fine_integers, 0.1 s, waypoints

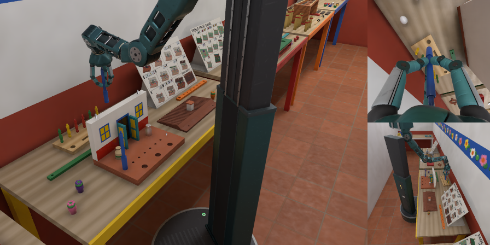R 318 -454 218, 0 0 -100, 32 95 0, 7, tips 0 -9 152, 11 6 152, -12 7 152. Base. Camera 424 821 774, -30 -79 -53, -94 35 0
31814,-45361,21767,5034,31009,-17,731,0,-924,15208,1089,629,15181,-1217,703,15203,0,0,0

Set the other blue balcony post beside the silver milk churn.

29211,-45241,22589,4972,31021,-63,0,0,-99,14789,-11,129,14581,-99,92,14598,1,2,-1
